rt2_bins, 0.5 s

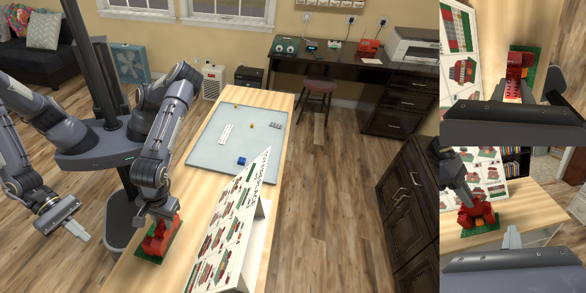R 578 -46 127, 61 59 -53, 69 -72 0, 0. L 583 164 107, 0 0 -100, -59 -81 0, 31. Base. Camera 1012 210 765, -72 22 -66, 29 96 0

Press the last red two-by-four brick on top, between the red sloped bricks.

0 128 128 128 128 128 128 252 128 128 128 128 128 128 161 128 128 128
